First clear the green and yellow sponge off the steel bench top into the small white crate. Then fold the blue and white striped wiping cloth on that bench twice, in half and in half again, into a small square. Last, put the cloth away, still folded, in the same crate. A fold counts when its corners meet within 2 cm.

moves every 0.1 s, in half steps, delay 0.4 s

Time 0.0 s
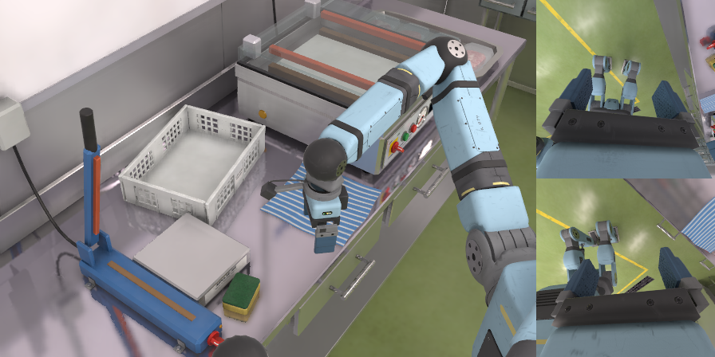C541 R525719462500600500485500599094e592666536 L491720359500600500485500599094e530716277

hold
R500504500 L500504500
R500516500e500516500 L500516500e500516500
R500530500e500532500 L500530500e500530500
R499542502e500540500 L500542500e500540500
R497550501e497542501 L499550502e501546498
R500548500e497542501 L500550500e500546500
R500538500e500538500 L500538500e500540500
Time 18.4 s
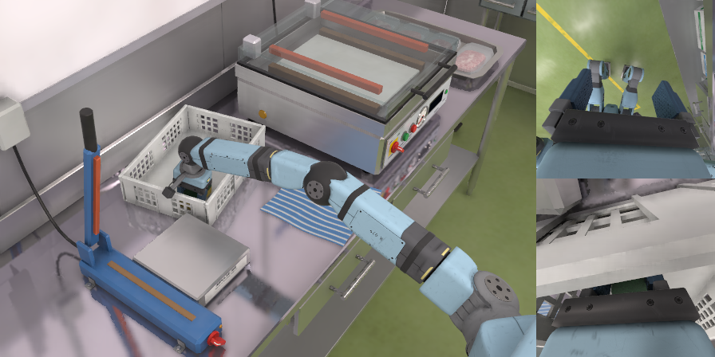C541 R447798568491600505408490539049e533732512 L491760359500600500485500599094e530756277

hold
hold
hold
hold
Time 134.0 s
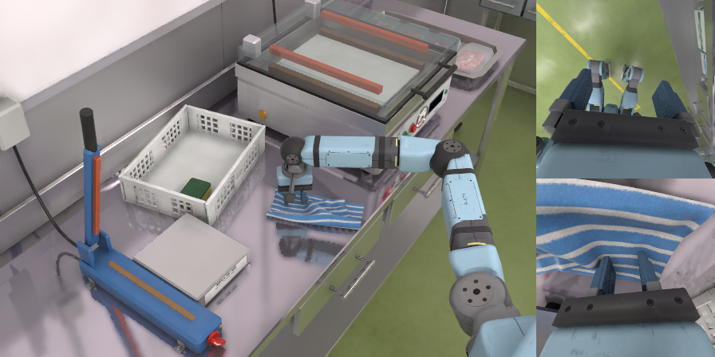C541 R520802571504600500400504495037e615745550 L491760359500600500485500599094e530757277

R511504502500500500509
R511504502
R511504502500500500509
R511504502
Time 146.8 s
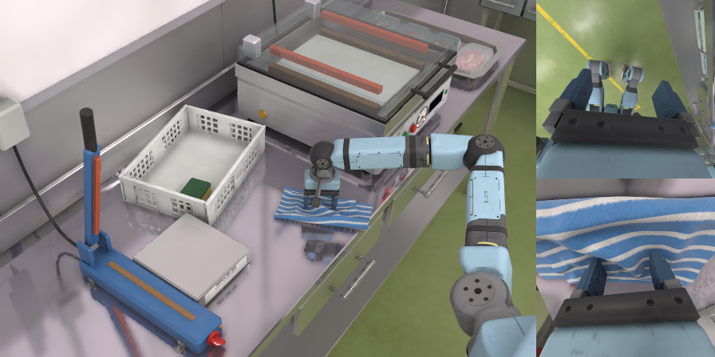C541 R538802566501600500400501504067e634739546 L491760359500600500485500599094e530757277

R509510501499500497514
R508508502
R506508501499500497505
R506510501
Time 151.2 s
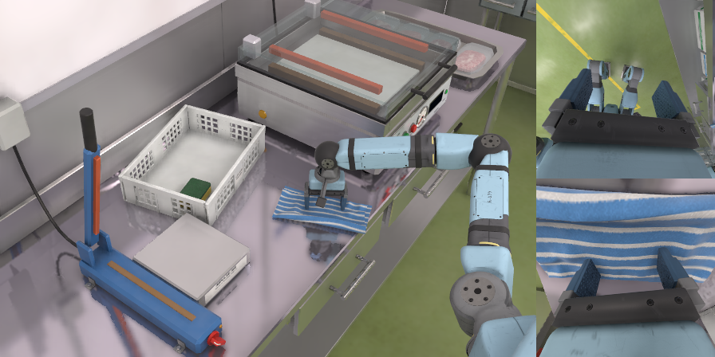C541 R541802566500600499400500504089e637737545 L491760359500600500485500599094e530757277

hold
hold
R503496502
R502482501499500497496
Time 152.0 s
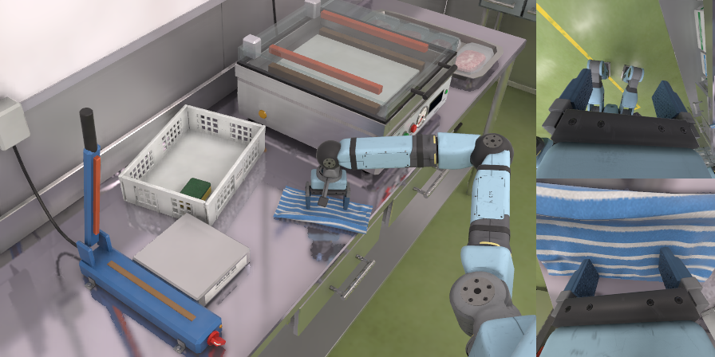C541 R542800566501600499400501504094e638737545 L491761359500600500485500599094e530757277

R468474499
R472484500
R484492500
hold
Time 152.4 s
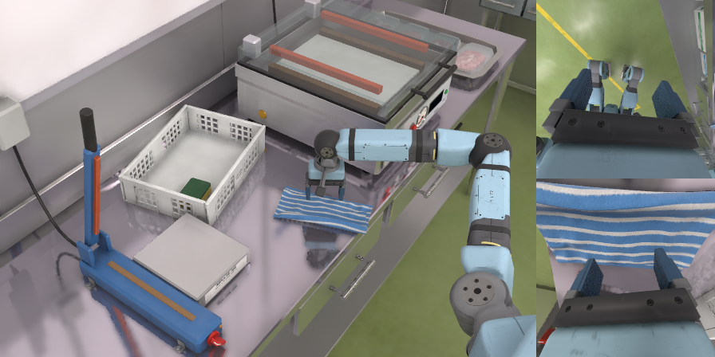C541 R539792566501600499400501504075e637736545 L491760359500600500485500599094e530757277

hold
hold
R496502500500492500500
R491502499500484500505
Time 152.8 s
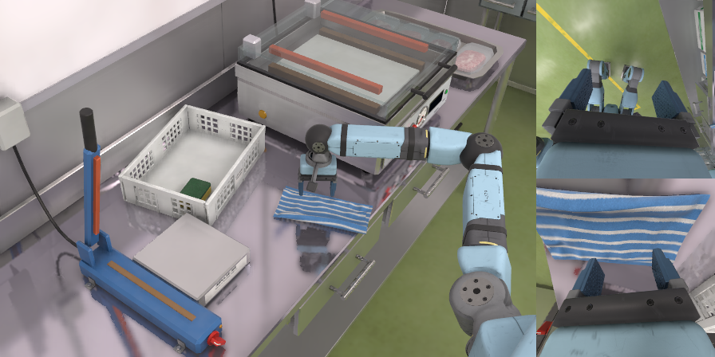C541 R534789566501600499400501504075e632737547 L491761359500600500485500599094e530757277

R487504499500476500500
R483506497500470500500
R480506498500468500500
R480506498500468500500
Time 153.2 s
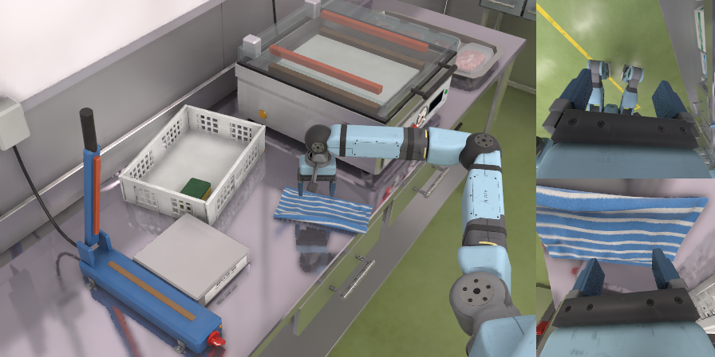C541 R534789566501600499400501500075e631738547 L491760359500600500485500599094e530757277

R480506498500466500500
R480506498499466502500
R480506498499468502500
R480506498500468500500
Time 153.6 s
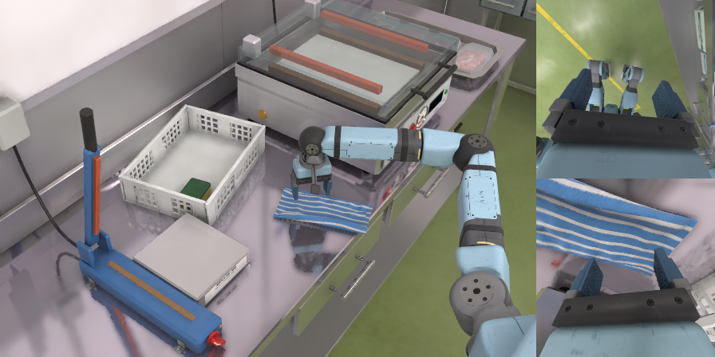C541 R530790566502600500403501477080e628739548 L491761359500600500485500599094e530757277

R482506499500468500500
R480506498500468500504e484516504
R480506498500468500500
R480508498500468500500
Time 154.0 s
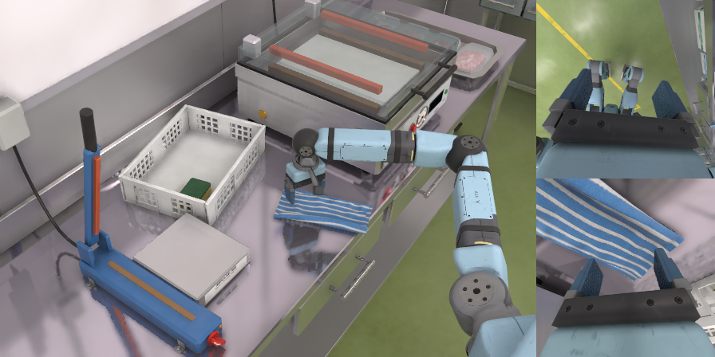C541 R525791565501600500412501453080e624741549 L491761359500600500485500599094e530757277

R481506496500466500500
R483504497500466500500
R482506499500468500500
R480508498499468502500
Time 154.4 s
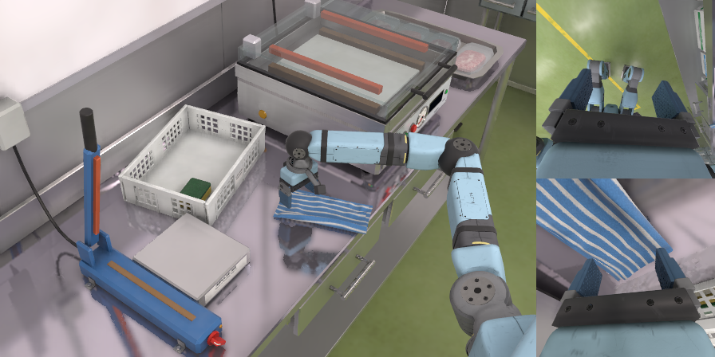C541 R521793565501600500427501432084e620743549 L491760359500600500485500599094e530756277

R480506498499468502500
R480506498500468500500
R485504498500474500500
R489502498500482500500
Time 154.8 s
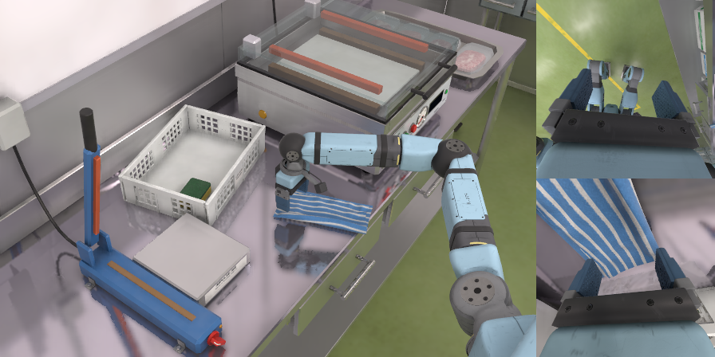C541 R517794564501600500447501415084e616745550 L491761359500600500485500599094e530756277

hold
R498500499500498500500
hold
hold
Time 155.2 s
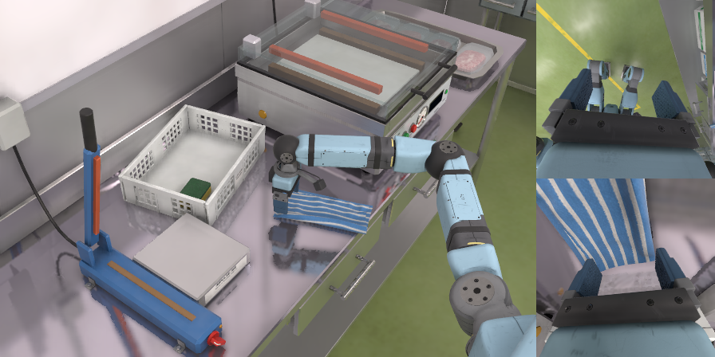C541 R513795564501600500468500405084e612747550 L491761359500600500485500599094e530756277

R501510503497500501500
R502520508495500504500
R501524510495500504500
R502522508495502504500
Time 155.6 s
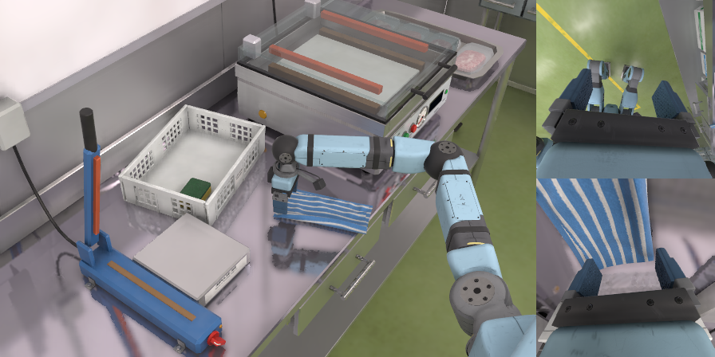C541 R513795563501600500469500405084e611747550 L491761359500600500485500599094e530756277

R501514505
hold
hold
hold
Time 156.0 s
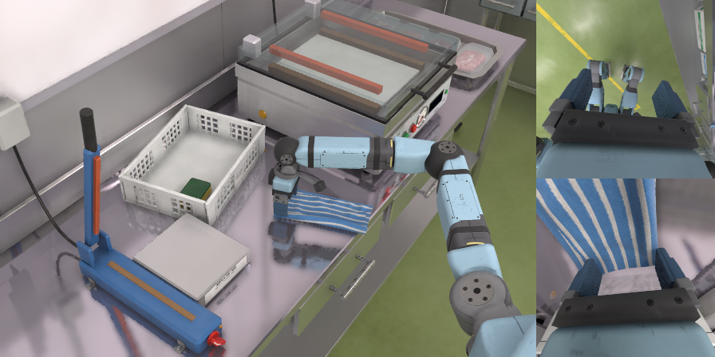C541 R513799565499600496469496405084e612747550 L491760359500600500485500599094e530756277

hold
R500502500
R500504500
R500504500
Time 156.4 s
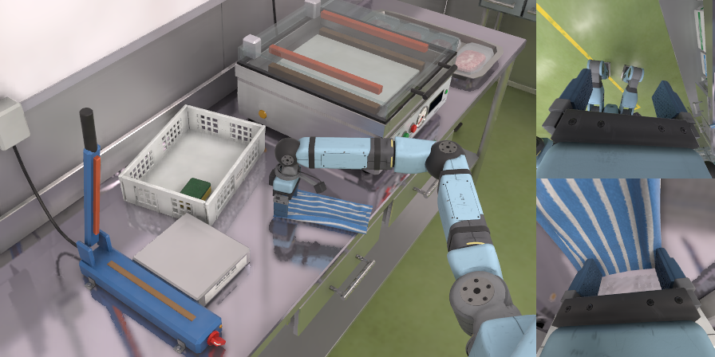C541 R513801565498600496468495405084e612746550 L491761359500600500485500599094e530756277

R500504500
R500504500
hold
hold
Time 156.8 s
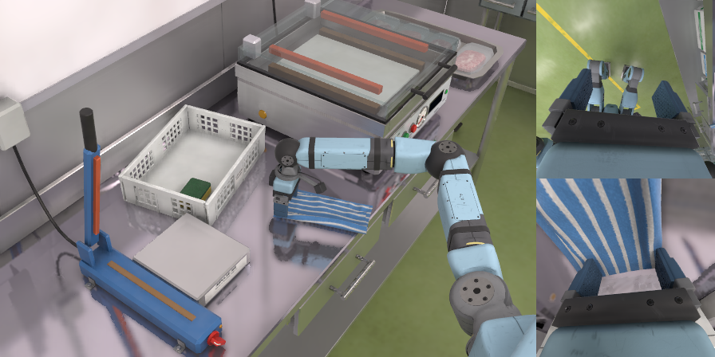C541 R513801565498600496468495405084e612746550 L491761359500600500485500599094e530756277

R500502500498498499500
R500504500
R500504500498500499497
hold
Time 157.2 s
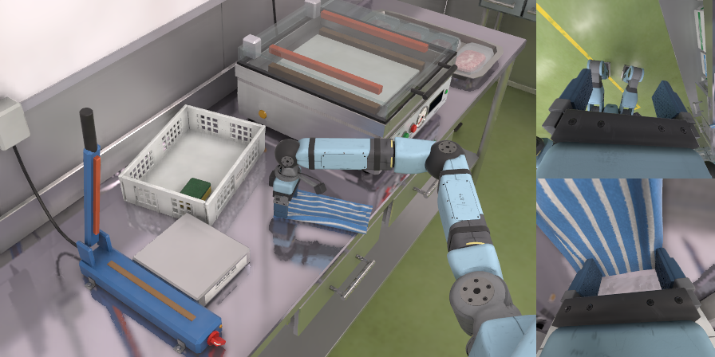C541 R513801565498600496468496405084e612746550 L491761359500600500485500599094e530756277

R501504503497500501493
R501504505
R501504505498500499490
R502506504
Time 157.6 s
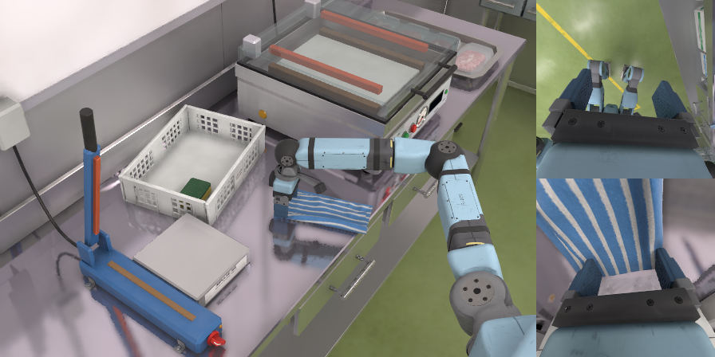C541 R513801565499600495469495405084e612746550 L491760359500600500485500599094e530756277

R501506503499500502490
R500504504
R501504505497500501497
hold
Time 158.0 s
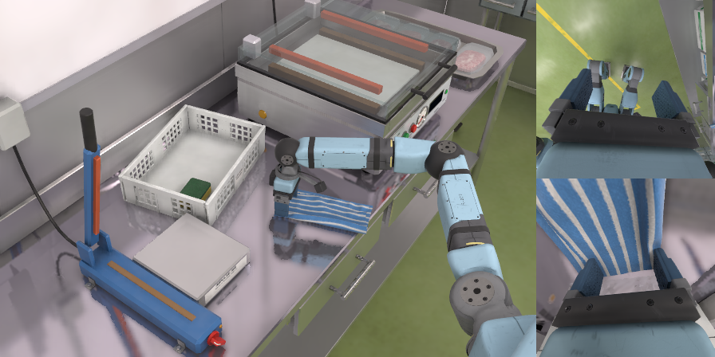C541 R514802566499600495469495405074e612746550 L491761359500600500485500599094e530756277

R501504503
hold
hold
hold
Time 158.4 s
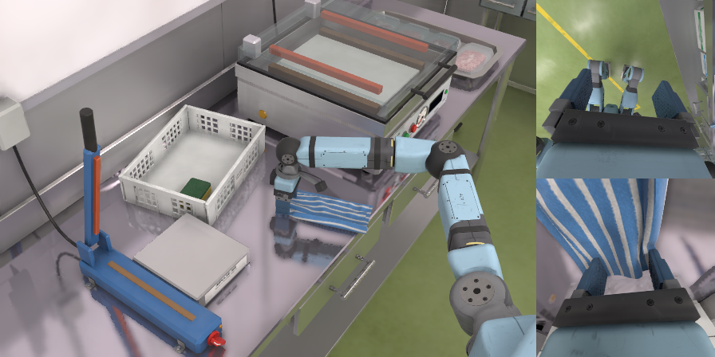C541 R514801567498600495469494405066e612746550 L491761359500600500485500599094e530756277

R501506503501500498500
R501508503504500498500
R500508500507502497500
R500508500507502497500
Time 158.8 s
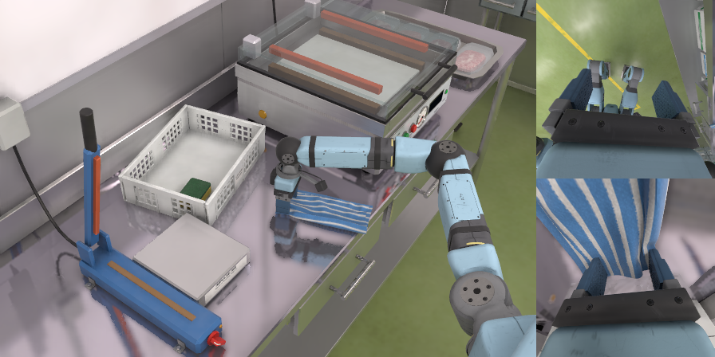C541 R514801567498600495469494405066e612746550 L491761359500600500485500599094e530756277

R500506500504500498500
R500506500501500498500
hold
hold
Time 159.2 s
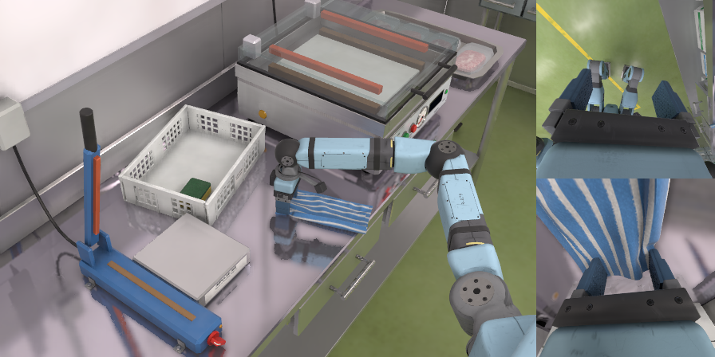C541 R514802568500600499469499405066e612746550 L491761359500600500485500599094e530756277

hold
hold
R499506502501500498504
R501506503
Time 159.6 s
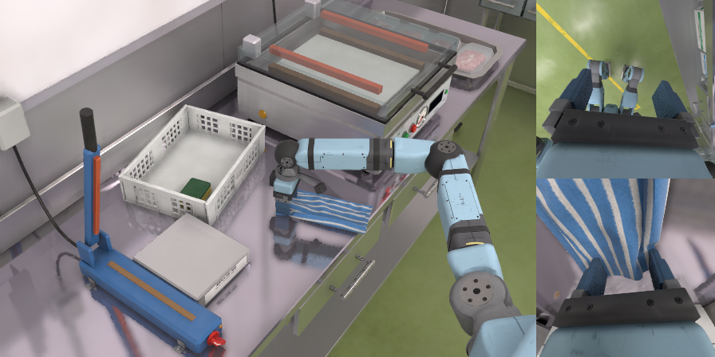C541 R514802567500600500468500405066e612746550 L491760359500600500485500599094e530756277

R501506505500500500509
R501506505
R501506505500500500505
R503506507
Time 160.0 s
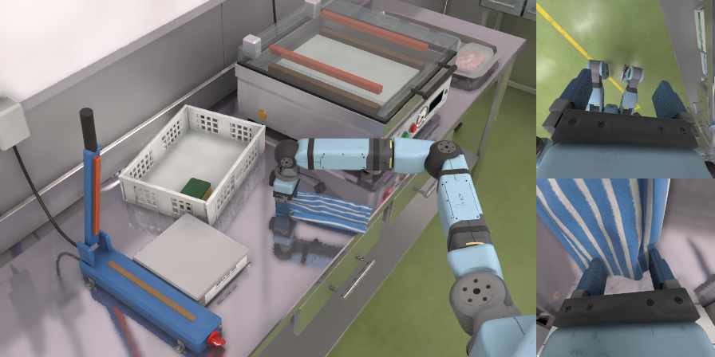C541 R514802568501600500468501405070e612746550 L491760359500600500485500599094e530756277

R503506507501500498503
R503506507
R501506505500500500503
R501508505
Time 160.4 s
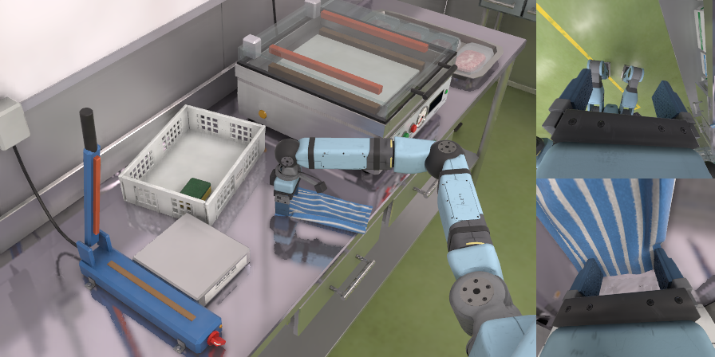C541 R514802569500600500469500405080e612746550 L491760359500600500485500599094e530756277

hold
hold
R501506503
hold
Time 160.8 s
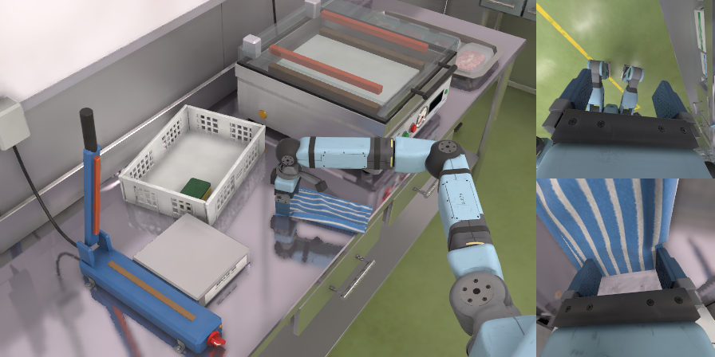C541 R515802569500600500469500405085e612746550 L491760359500600500485500599094e530756277

hold
R501496503
R499488502501502498504
R498480496
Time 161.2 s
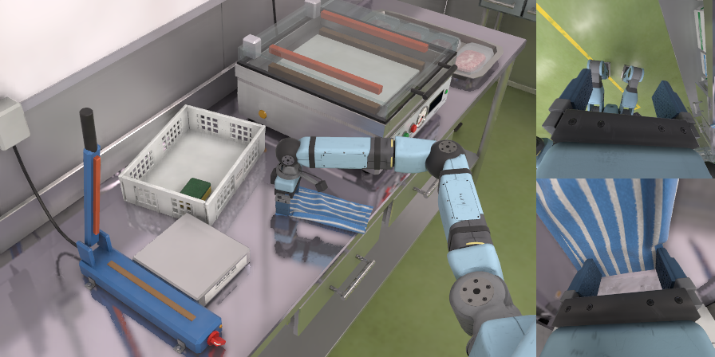C541 R515802570500600500469500405086e612746550 L491760359500600500485500599094e530756277

R496476488500500500506
R494484483498502499500
R493496480497504501500
R493506484
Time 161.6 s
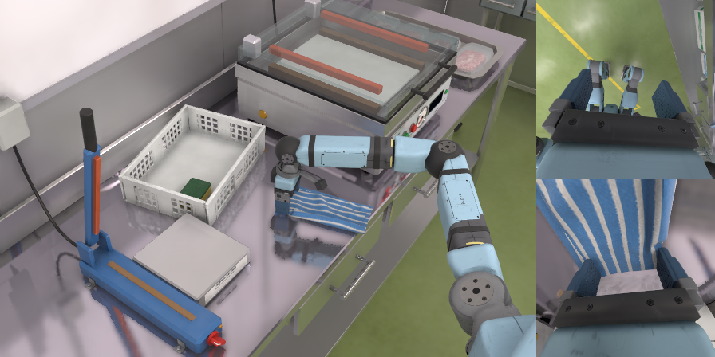C541 R515800570501600500468501405090e612746550 L491761359500600500485500599094e530757277

R496512491
R499516495
R498518499
R500514500
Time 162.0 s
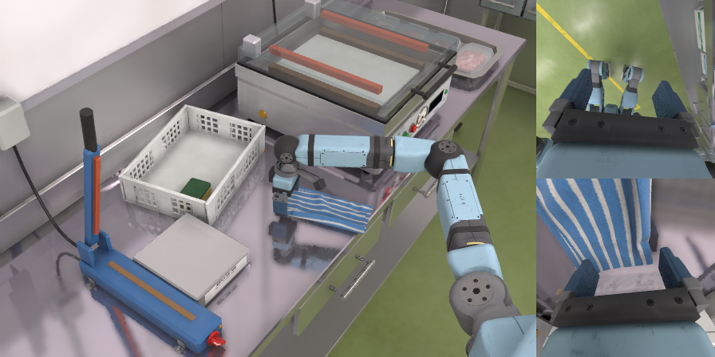C541 R513798566500600499467499406094e612746550 L491761359500600500485500599094e530756277

R500508500
R500504500
hold
hold
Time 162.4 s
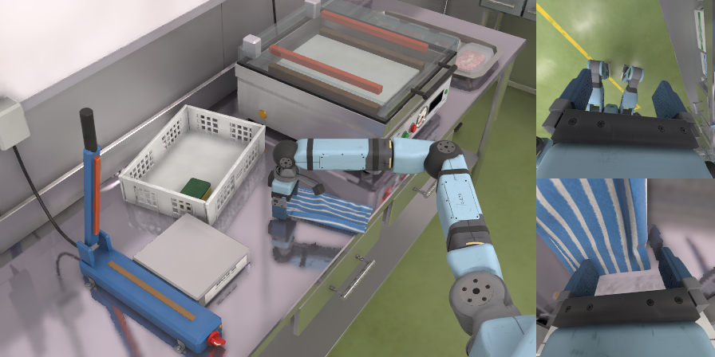C541 R513801565500600499467499406094e611746550 L491761359500600500485500599094e530756277

hold
R500502500
hold
R500504500
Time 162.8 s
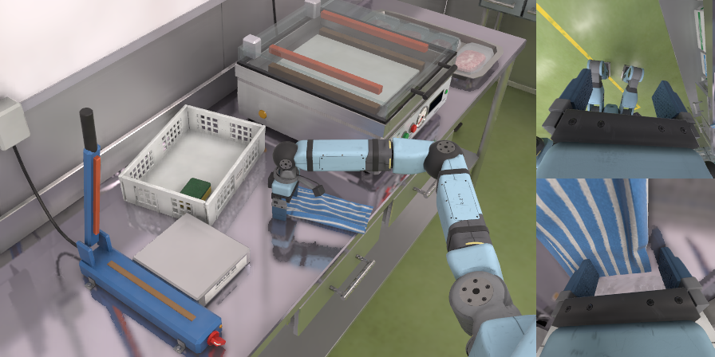C541 R513802565500600499467499406094e611746550 L491761359500600500485500599094e530756277

hold
hold
R500504500
hold
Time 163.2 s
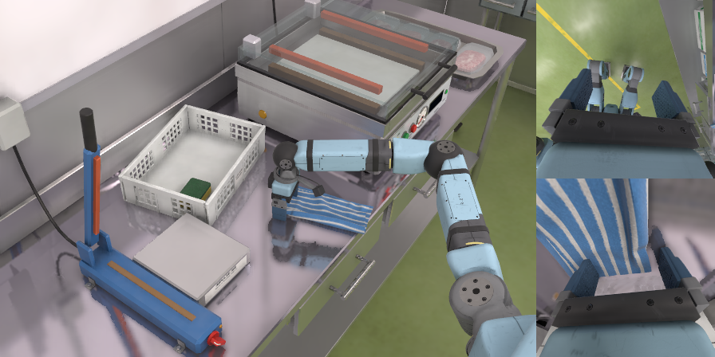C541 R513802565500600499467500406094e611746550 L491761359500600500485500599094e530756277

hold
R500494500498500499497
R500484500498500499489
R500480500499502502500
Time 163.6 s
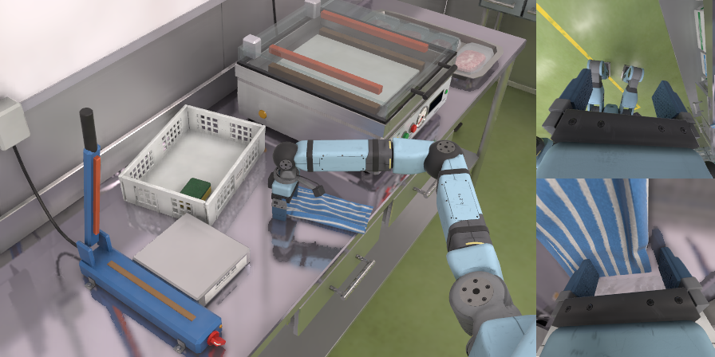C541 R513802565500600500467500406094e611746550 L491761359500600500485500599094e530756277

R501478503499506502490
R502484513497508501500
R503490523497512501491
R504492533497514501500
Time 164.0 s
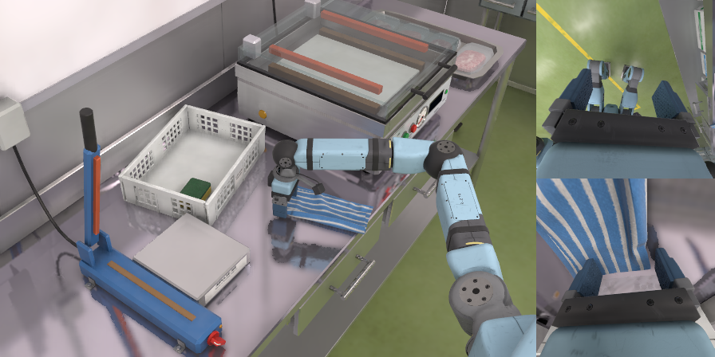C541 R513800565500600499466499406083e611746550 L491761359500600500485500599094e530757277

R506494541497514501490
R505496543497512501500
R505498543497512501488
R506500541499508502500
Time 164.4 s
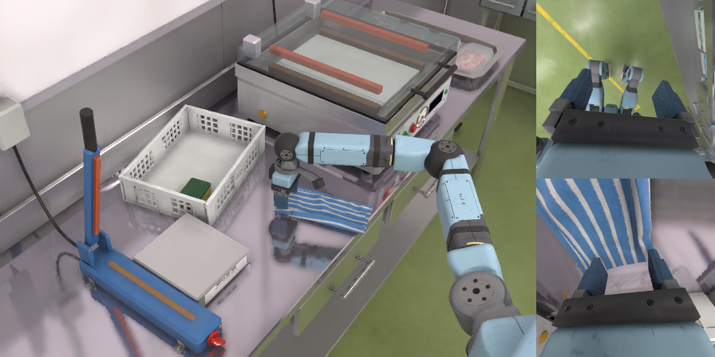C541 R513797569499600498459498409064e612746550 L491761359500600500485500599094e530756277

R507502539499504502488
R504506540
R503510539500502500490
R503514530
